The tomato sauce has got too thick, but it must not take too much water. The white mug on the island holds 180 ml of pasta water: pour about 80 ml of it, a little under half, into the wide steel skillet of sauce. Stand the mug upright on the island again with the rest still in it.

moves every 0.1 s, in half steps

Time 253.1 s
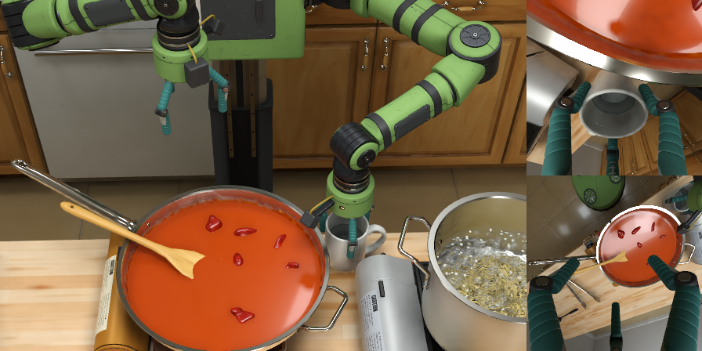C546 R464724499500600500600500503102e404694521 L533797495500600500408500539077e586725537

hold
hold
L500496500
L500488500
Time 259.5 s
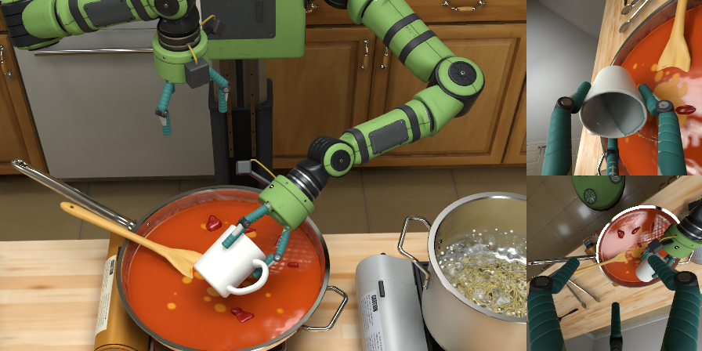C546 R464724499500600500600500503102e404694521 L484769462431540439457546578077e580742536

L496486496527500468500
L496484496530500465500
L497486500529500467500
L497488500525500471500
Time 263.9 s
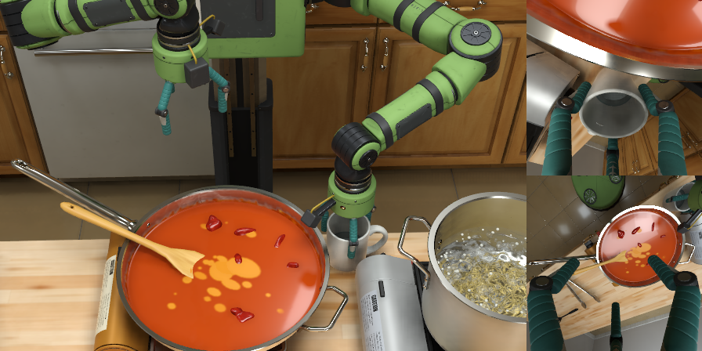C546 R464724499500600500600500503102e404694521 L533797495500600500409500542077e586723537

hold
hold
L500504500500500500519
L500502500
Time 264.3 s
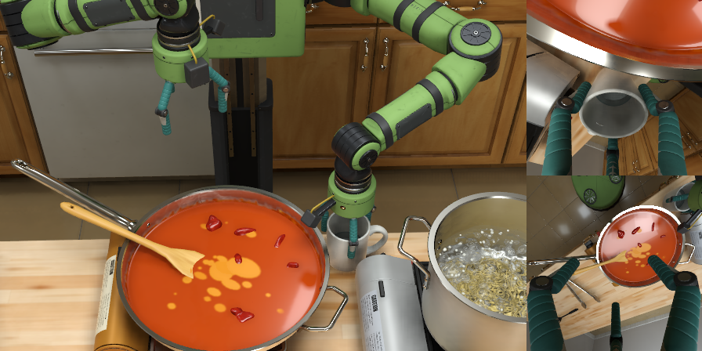C546 R464724499500600500600500503102e404694521 L533797495500600500409500542078e586724537

hold
L499496499
L499488499
L499478499
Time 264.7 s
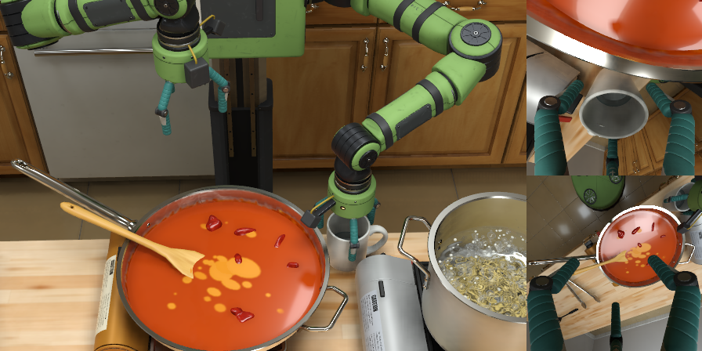C546 R464724499500600500600500503102e404694521 L533797495500600500409500542096e586723537

L497460500
L499442499
L500416500
L500396503
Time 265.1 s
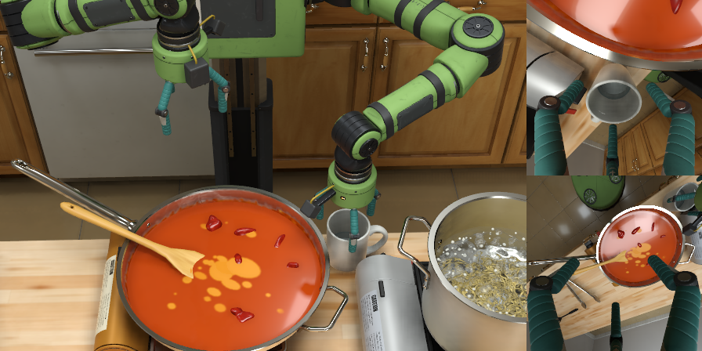C546 R464724499500600500600500503102e404694521 L533789495500600500409500542096e587720538

L500382511e507446513
L499380518e507442515
L501394525
L499412530
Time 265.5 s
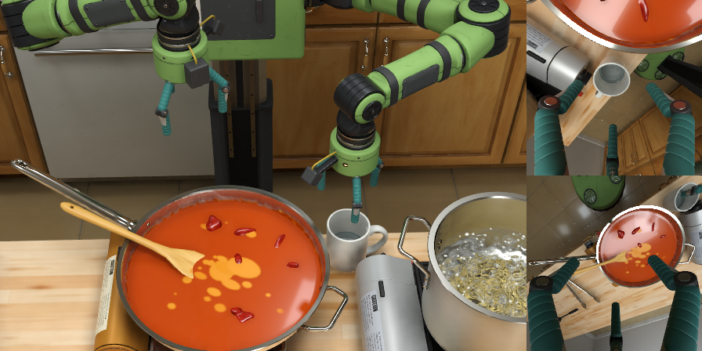C546 R464724499500600500600500503102e404694521 L533771497500600500409500542096e588712540

L501438528
L501458523
L500478514
L500490506
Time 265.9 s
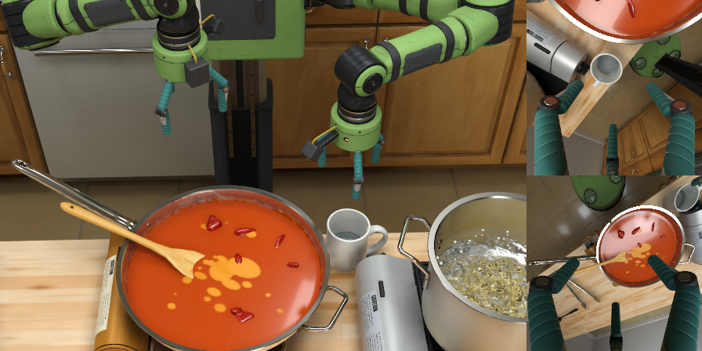C546 R464724499500600500600500503102e404694521 L533762501500600500409500542096e590708542

hold
hold
hold
hold
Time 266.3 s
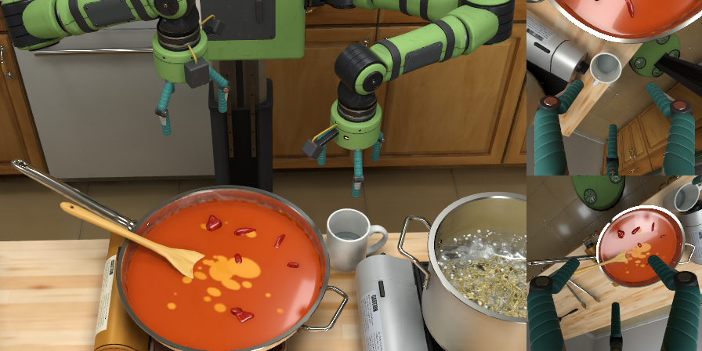C546 R464724499500600500600500503102e404694521 L533762501500600500409500542096e590708542

hold
hold
hold
hold
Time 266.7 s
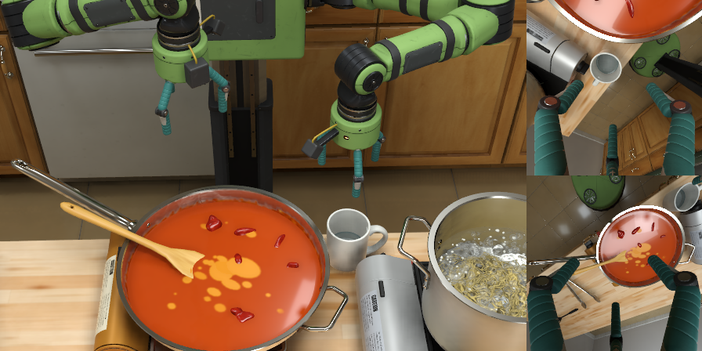C546 R464724499500600500600500503102e404694521 L533762501500600500409500542096e590708542

hold
hold
hold
hold
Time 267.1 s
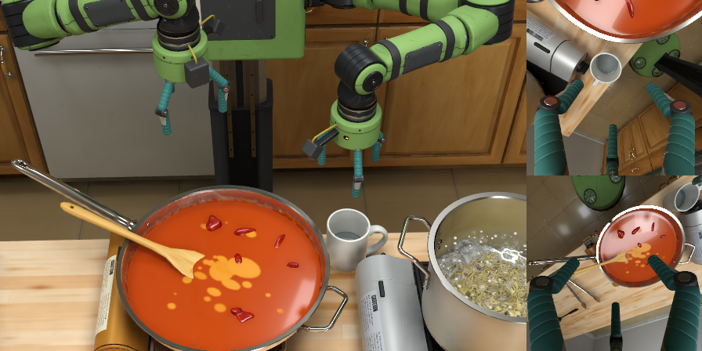C546 R464724499500600500600500503102e404694521 L533762501500600500409500542096e590708542

hold
hold
hold
hold
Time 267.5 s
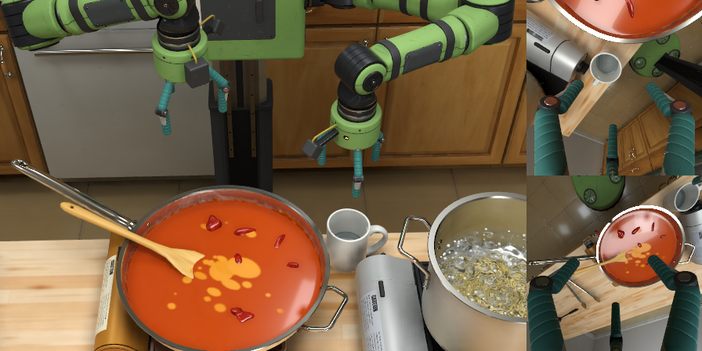C546 R464724499500600500600500503102e404694521 L533762501500600500409500542096e590708542

done
